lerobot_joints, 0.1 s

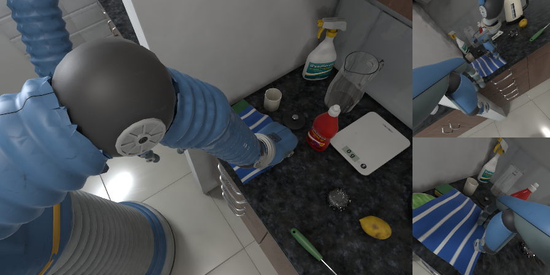R joints 101 -2 3 80 -11 15 2, 792 -199 27, -1 0 -100, 98 19 -1, 56, tips 26 34 198, 42 116 200, 11 116 199, -18 65 106. L joints 113 -11 37 119 45 57 -31, 503 -44 130, 0 0 -100, -100 5 0, 56, tips 26 -33 198, 41 -115 200, 11 -116 200, -18 -65 107. Torso joints 474. Camera 488 -458 865, 17 46 -87, 85 -52 -10
{"right_j1.pos": 101.3, "right_j2.pos": -1.7, "right_j3.pos": 3.0, "right_j4.pos": 79.5, "right_j5.pos": -10.9, "right_j6.pos": 15.1, "right_j7.pos": 2.1, "right_grip.pos": 36, "right_thumb_x.pos": 26.1, "right_thumb_y.pos": 33.8, "right_thumb_z.pos": 198.1, "right_index_x.pos": 41.5, "right_index_y.pos": 115.6, "right_index_z.pos": 199.9, "right_middle_x.pos": 11.0, "right_middle_y.pos": 115.9, "right_middle_z.pos": 199.4, "right_ring_x.pos": -18.3, "right_ring_y.pos": 64.7, "right_ring_z.pos": 106.4, "left_j1.pos": 112.9, "left_j2.pos": -11.3, "left_j3.pos": 37.1, "left_j4.pos": 119.1, "left_j5.pos": 45.4, "left_j6.pos": 57.1, "left_j7.pos": -31.1, "left_grip.pos": 37, "left_thumb_x.pos": 26.3, "left_thumb_y.pos": -33.4, "left_thumb_z.pos": 198.3, "left_index_x.pos": 41.3, "left_index_y.pos": -115.4, "left_index_z.pos": 200.2, "left_middle_x.pos": 10.7, "left_middle_y.pos": -115.5, "left_middle_z.pos": 200.0, "left_ring_x.pos": -18.5, "left_ring_y.pos": -65.0, "left_ring_z.pos": 106.8, "t1.pos": 474.3}

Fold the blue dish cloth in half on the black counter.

{"right_j1.pos": 101.2, "right_j2.pos": -1.9, "right_j3.pos": 2.9, "right_j4.pos": 79.6, "right_j5.pos": -10.7, "right_j6.pos": 15.2, "right_j7.pos": 2.2, "right_grip.pos": 37, "right_thumb_x.pos": 26.4, "right_thumb_y.pos": 34.2, "right_thumb_z.pos": 198.0, "right_index_x.pos": 41.5, "right_index_y.pos": 116.5, "right_index_z.pos": 199.8, "right_middle_x.pos": 10.9, "right_middle_y.pos": 115.4, "right_middle_z.pos": 199.3, "right_ring_x.pos": -18.3, "right_ring_y.pos": 64.7, "right_ring_z.pos": 106.6, "left_j1.pos": 112.9, "left_j2.pos": -11.3, "left_j3.pos": 37.1, "left_j4.pos": 119.1, "left_j5.pos": 45.5, "left_j6.pos": 57.0, "left_j7.pos": -31.2, "left_grip.pos": 37, "left_thumb_x.pos": 26.5, "left_thumb_y.pos": -33.4, "left_thumb_z.pos": 198.4, "left_index_x.pos": 41.3, "left_index_y.pos": -115.6, "left_index_z.pos": 200.2, "left_middle_x.pos": 10.6, "left_middle_y.pos": -115.8, "left_middle_z.pos": 200.1, "left_ring_x.pos": -18.4, "left_ring_y.pos": -65.0, "left_ring_z.pos": 106.9, "t1.pos": 474.2}
